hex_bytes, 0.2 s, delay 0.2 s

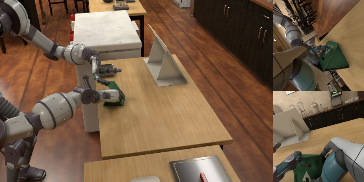R -153 869 1354, 3 67 74, 100 0 -4, 47, tips 22 13 153, 22 103 154, 9 56 79. L -155 790 1454, 91 10 -41, 42 -13 90, 118, tips 21 14 152, 29 -120 156, 6 -130 155. Base. Camera 1674, -1 52 85, 100 3 0

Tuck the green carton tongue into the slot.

800800800800800800BB08008008008008008008008008008597E27E880F98572304C800800800800800800800800800800800800
